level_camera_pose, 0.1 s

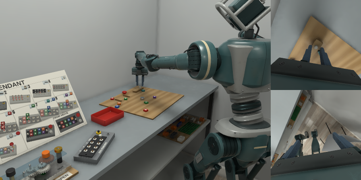R 662 344 1420, 0 100 0, 98 0 18, 110. L 34 496 1575, 0 100 0, 98 0 -21, 27. Base. Camera 549, 0 33 95, 100 0 0
R665586605500600500598500518110 L508624644500600500598500479027 B500500500

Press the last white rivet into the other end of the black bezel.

L508625644500600500598500479027
